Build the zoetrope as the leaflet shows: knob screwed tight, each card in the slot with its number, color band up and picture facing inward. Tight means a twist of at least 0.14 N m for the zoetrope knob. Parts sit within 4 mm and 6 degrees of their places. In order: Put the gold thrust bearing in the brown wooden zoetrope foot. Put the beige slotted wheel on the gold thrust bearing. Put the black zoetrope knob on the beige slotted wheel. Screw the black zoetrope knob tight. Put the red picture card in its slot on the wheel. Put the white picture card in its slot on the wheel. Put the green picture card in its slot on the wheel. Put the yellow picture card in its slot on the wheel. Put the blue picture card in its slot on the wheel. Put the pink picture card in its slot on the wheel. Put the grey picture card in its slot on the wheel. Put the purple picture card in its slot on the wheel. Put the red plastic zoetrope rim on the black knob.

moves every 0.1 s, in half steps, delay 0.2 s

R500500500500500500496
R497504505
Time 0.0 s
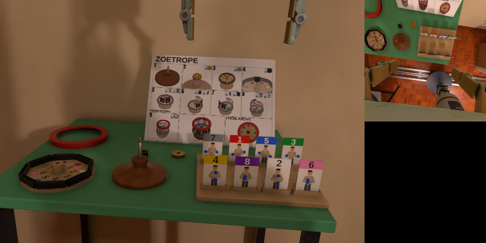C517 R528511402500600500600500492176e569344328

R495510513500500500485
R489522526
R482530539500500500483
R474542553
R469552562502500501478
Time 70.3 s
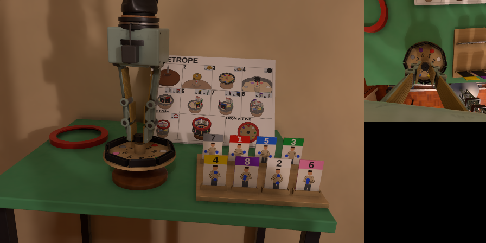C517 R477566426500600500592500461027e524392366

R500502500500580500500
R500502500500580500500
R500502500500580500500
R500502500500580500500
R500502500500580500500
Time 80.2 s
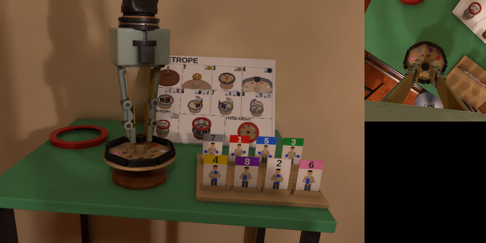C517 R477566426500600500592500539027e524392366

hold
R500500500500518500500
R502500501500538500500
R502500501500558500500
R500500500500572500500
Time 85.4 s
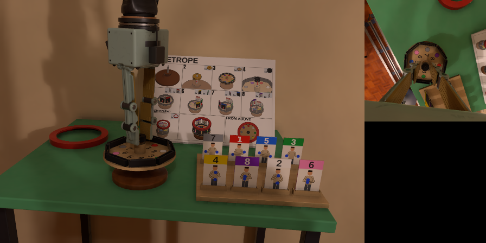C517 R477567426500600500543500590036e524392366

R500500500500422500500
R500500500500422500500
R500500500500422500500
R502500501500422500500
R502500501500422500500
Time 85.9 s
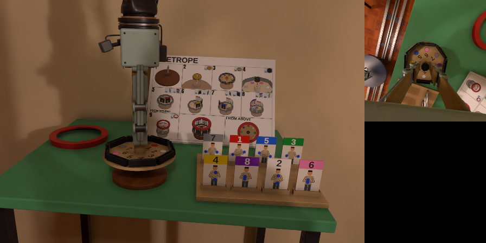C517 R477567426500600500469500595036e524393366

R501500498500422500500
R499500498500422500500
R500500500500420500500
R500500500500420500500
R500502500500422500500
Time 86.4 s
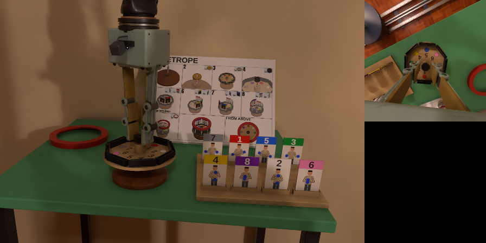C517 R477567426500600500416500555036e524392366

R500500500500422500500
R499500502500426500500
R500500500499440502500
R500500500499456502500
R499500502500476500500
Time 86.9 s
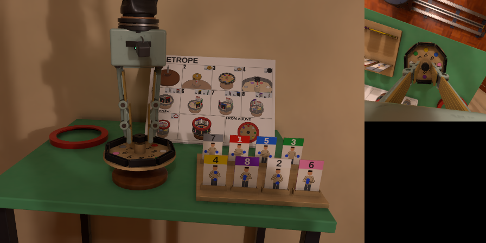C517 R477567426500600500401500483036e524392366

R500500500500490500500
R500500500
hold
hold
R500502500500500500488
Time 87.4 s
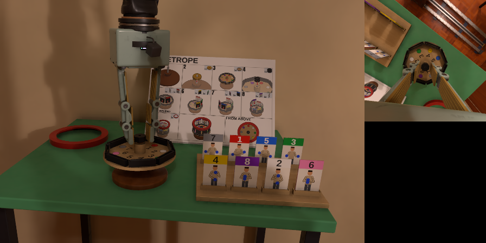C517 R477567426500600500408500461036e524392366

hold
R500500500
hold
hold
hold
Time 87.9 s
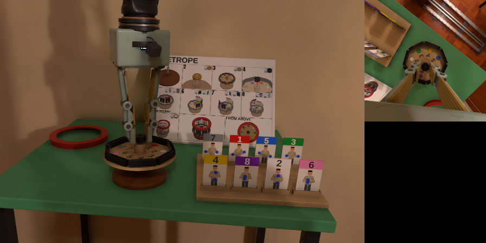C517 R477567426500600500408500461027e524392366

R500498500500516500500
R500498500500536500500
R500498500500556500500
R500498500500572500500
R500498500500578500500
R500498500500580500500
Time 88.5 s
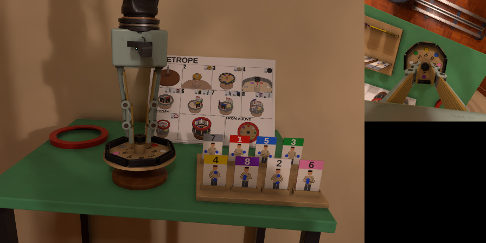C517 R477567426500600500400500500027e524392366

R500498500500580500500
R500498500500580500500
R500498500500580500500
R500498500500580500500
R500498500500568500500
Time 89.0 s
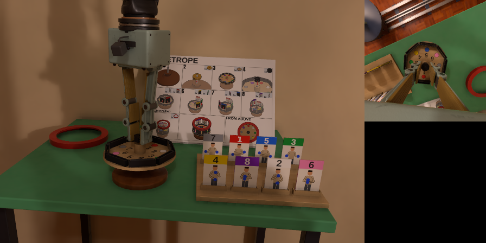C517 R477567426500600500423500564027e524392366

R500498500500548500500
R500498500500528500500
R500498500500514500500
hold
hold
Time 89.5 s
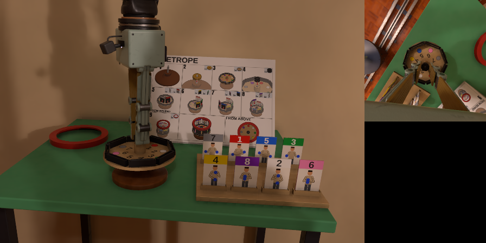C517 R477567426500600500461500592027e524392366

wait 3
R500496500
hold
hold
R500496500500504500500
R500496500500506500500
R500496500500508500500
R500496500500510500500
R500496500500510500500
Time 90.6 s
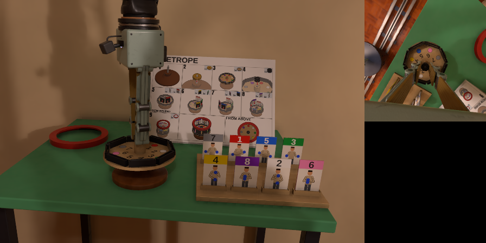C517 R477567426500600500464500593027e524392366

R500496500500508500500
hold
R500496500500504500500
hold
hold
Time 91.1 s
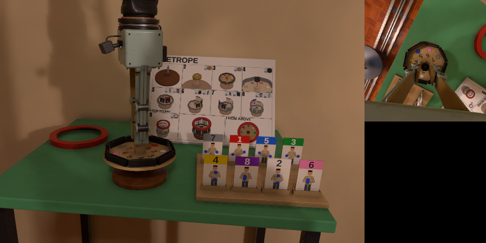C517 R477567426500600500469500595027e524392366

R500496500500502500512
hold
hold
hold
hold
hold
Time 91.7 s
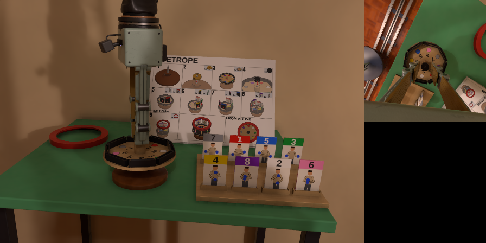C517 R477566426500600500470500595039e524392366

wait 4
R500502500
hold
hold
hold
R500494500
R500484500
